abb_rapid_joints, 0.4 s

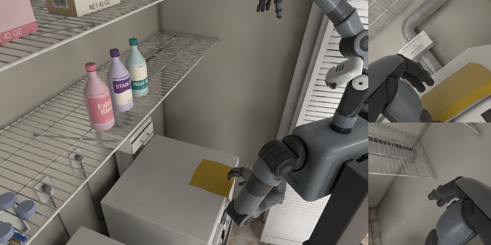R joints 154 29 -99 37 120 -102 40, 512 3 1691, 0 0 -100, 100 0 0, 96, tips 17 -13 122, 29 106 124, 6 107 125, -18 107 121. L joints 4 22 -75 90 -57 -110 118, 380 130 888, 46 44 -77, -55 -54 -64, 62, tips 17 -8 123, 27 -86 125, 6 -86 125, -16 -86 121. Torso joints 799. Camera -411 765 1955, 75 -32 -58, -38 -92 1
T_ROB_R: MoveAbsJ [153.9,28.5,-98.5,36.9,120.5,-101.6,40.3], vmax, fine, tool0;
T_ROB_R: g_MoveTo 96.0;
T_ROB_R: Set_thumb [16.8,-12.7,121.9];
T_ROB_R: Set_index [29.1,105.9,123.5];
T_ROB_R: Set_middle [5.6,107.0,124.6];
T_ROB_R: Set_ring [-18.0,106.8,121.1];
T_ROB_L: MoveAbsJ [3.8,22.5,-74.7,90.0,-56.9,-109.8,118.1], vmax, fine, tool0;
T_ROB_L: g_MoveTo 61.8;
T_ROB_L: Set_thumb [17.1,-7.9,123.4];
T_ROB_L: Set_index [27.1,-86.0,124.8];
T_ROB_L: Set_middle [5.6,-86.3,124.7];
T_ROB_L: Set_ring [-16.1,-86.1,121.1];
Set_torso [798.6];

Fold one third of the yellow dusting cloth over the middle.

T_ROB_R: MoveAbsJ [153.8,28.1,-98.4,36.2,120.4,-101.8,40.0], vmax, fine, tool0;
T_ROB_L: MoveAbsJ [1.9,18.2,-71.9,78.2,-64.3,-107.1,122.5], vmax, fine, tool0;
T_ROB_L: g_MoveTo 61.7;
T_ROB_L: Set_thumb [17.2,-7.7,123.4];
T_ROB_L: Set_index [27.0,-86.2,124.8];
T_ROB_L: Set_middle [5.6,-86.8,124.7];
T_ROB_L: Set_ring [-16.3,-85.9,121.1];
